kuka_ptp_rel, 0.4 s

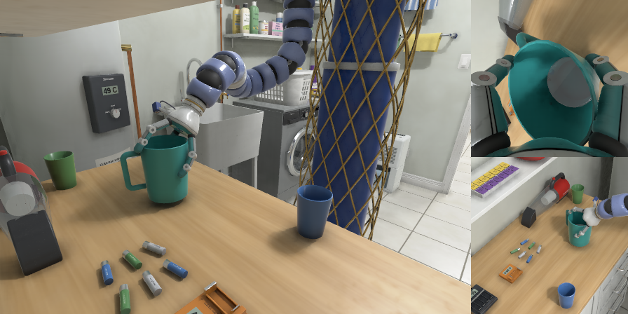R joints -38 7 28 23 30 -27 -143, 884 -47 115, 68 0 -73, -73 -1 -68, 118, tips 0 -66 148, 60 33 147, -58 32 147. Torso joints 709. Camera 1182 528 362, -65 -67 -36, -72 70 1

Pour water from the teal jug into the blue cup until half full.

PTP_REL {A1 0.44, A2 0.13, A3 0.08, A4 0.23, A5 0.39, A6 -0.32, A7 -0.02}
GRIP(103.1)
SET_index({index_x -1.4, index_y 0.5, index_z -0.9})
SET_middle({middle_x 2.5, middle_y 1.7, middle_z -0.2})
